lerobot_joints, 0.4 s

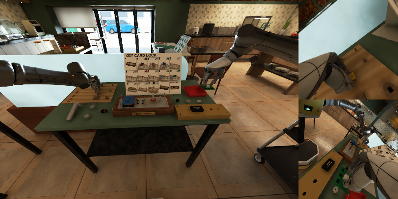R joints 85 78 -68 83 134 -84 -63, 631 -376 156, 1 0 -100, 2 100 0, 6, tips 16 35 134, 17 67 135, 7 48 70, -11 45 62. L joints 100 63 -117 88 76 -34 60, 796 343 26, 0 0 -100, -100 0 0, 8, tips 16 -32 134, 17 -65 135, 7 -48 74, -11 -43 66. Torso joints 532. Base. Camera 142 -5 443, 79 -4 -62, -6 -100 0
{"right_j1.pos": 85.4, "right_j2.pos": 78.4, "right_j3.pos": -67.8, "right_j4.pos": 82.8, "right_j5.pos": 134.2, "right_j6.pos": -83.6, "right_j7.pos": -63.4, "right_grip.pos": 6, "right_thumb_x.pos": 16.0, "right_thumb_y.pos": 34.9, "right_thumb_z.pos": 134.0, "right_index_x.pos": 16.6, "right_index_y.pos": 66.9, "right_index_z.pos": 135.0, "right_middle_x.pos": 7.4, "right_middle_y.pos": 48.3, "right_middle_z.pos": 69.8, "right_ring_x.pos": -10.9, "right_ring_y.pos": 45.5, "right_ring_z.pos": 61.8, "left_j1.pos": 99.6, "left_j2.pos": 62.8, "left_j3.pos": -116.6, "left_j4.pos": 88.3, "left_j5.pos": 75.8, "left_j6.pos": -33.6, "left_j7.pos": 60.0, "left_grip.pos": 8, "left_thumb_x.pos": 15.5, "left_thumb_y.pos": -32.3, "left_thumb_z.pos": 134.2, "left_index_x.pos": 16.8, "left_index_y.pos": -65.1, "left_index_z.pos": 135.3, "left_middle_x.pos": 7.2, "left_middle_y.pos": -47.7, "left_middle_z.pos": 73.9, "left_ring_x.pos": -10.6, "left_ring_y.pos": -43.3, "left_ring_z.pos": 65.7, "t1.pos": 531.8, "forward.pos": 0.0, "left.pos": 0.0, "turn_left.pos": 0.0}

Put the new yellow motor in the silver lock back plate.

{"right_j1.pos": 86.5, "right_j2.pos": 78.6, "right_j3.pos": -69.5, "right_j4.pos": 82.8, "right_j5.pos": 134.9, "right_j6.pos": -83.1, "right_j7.pos": -63.9, "right_grip.pos": 0, "right_thumb_x.pos": 16.0, "right_thumb_y.pos": 41.9, "right_thumb_z.pos": 132.0, "right_index_x.pos": 17.1, "right_index_y.pos": 60.5, "right_index_z.pos": 133.1, "right_middle_x.pos": 7.3, "right_middle_y.pos": 47.8, "right_middle_z.pos": 70.1, "right_ring_x.pos": -10.9, "right_ring_y.pos": 44.6, "right_ring_z.pos": 62.3, "left_j1.pos": 105.7, "left_j2.pos": 63.8, "left_j3.pos": -116.7, "left_j4.pos": 88.3, "left_j5.pos": 83.9, "left_j6.pos": -37.4, "left_j7.pos": 53.9, "left_grip.pos": 0, "left_thumb_x.pos": 16.4, "left_thumb_y.pos": -47.7, "left_thumb_z.pos": 129.4, "left_index_x.pos": 18.6, "left_index_y.pos": -51.9, "left_index_z.pos": 130.8, "left_middle_x.pos": 7.3, "left_middle_y.pos": -47.8, "left_middle_z.pos": 69.1, "left_ring_x.pos": -10.6, "left_ring_y.pos": -44.3, "left_ring_z.pos": 62.7, "t1.pos": 532.0, "forward.pos": 0.0, "left.pos": 0.0, "turn_left.pos": 0.0}
